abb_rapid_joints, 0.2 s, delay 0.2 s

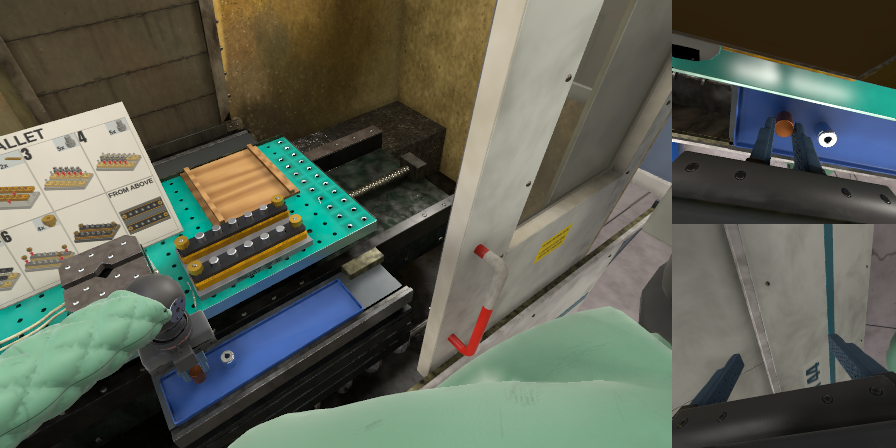R joints -28 53 -54 113 -69 -50 16, 240 -274 725, 81 8 -58, -57 -10 -81, 110. L joints 50 71 -87 109 63 -62 50, 568 458 883, 0 0 -100, 8 -100 0, 23. Torso joints 931. Base. Camera 135 370 1568, 64 -32 -70, -49 -87 -4
T_ROB_R: MoveAbsJ [-28.2,52.6,-54.3,113.0,-68.6,-50.4,16.2], vmax, fine, tool0;
T_ROB_R: g_MoveTo 110.0;
T_ROB_L: MoveAbsJ [49.5,70.5,-87.1,109.3,63.4,-61.9,49.9], vmax, fine, tool0;
T_ROB_L: g_MoveTo 22.8;
Set_torso [930.9];
Set_base [0.0,0.0,0.0];

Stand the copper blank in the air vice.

T_ROB_R: MoveAbsJ [-28.2,52.6,-54.3,113.0,-68.6,-50.4,16.3], vmax, fine, tool0;
T_ROB_L: MoveAbsJ [52.2,73.9,-84.2,114.2,66.7,-66.8,49.3], vmax, fine, tool0;
T_ROB_L: g_MoveTo 0.0;
